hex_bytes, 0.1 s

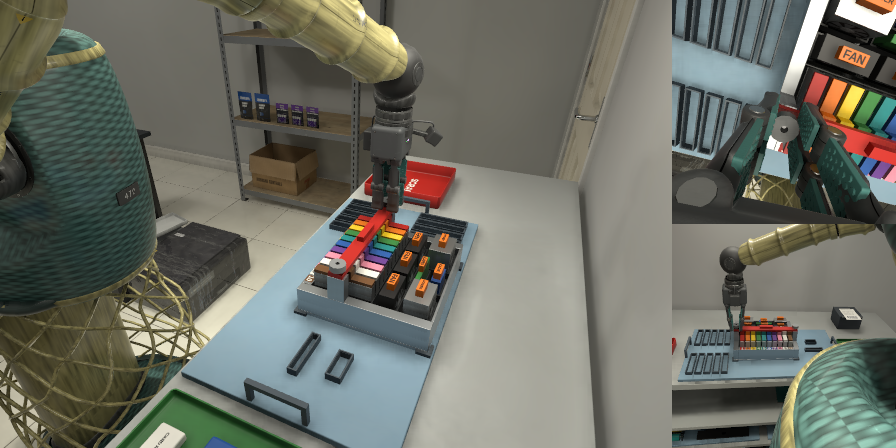R 96 360 705, -1 100 -1, -40 -1 -92, 21. Base. Camera 1372, 0 51 86, 100 1 0

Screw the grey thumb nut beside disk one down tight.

8008008007E88089ECFFF800800800
